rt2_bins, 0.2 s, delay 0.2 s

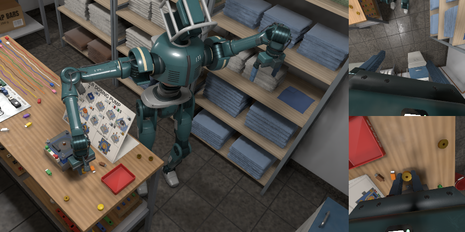R 324 -573 937, 0 -1 -100, 29 -96 1, 24. L 397 233 1390, 0 0 -100, 0 100 0, 110. Base. Camera 1167 -655 2206, -59 36 -72, 40 91 12

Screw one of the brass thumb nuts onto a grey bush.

0 94 108 148 128 128 171 223 128 128 128 128 128 128 0 128 128 128
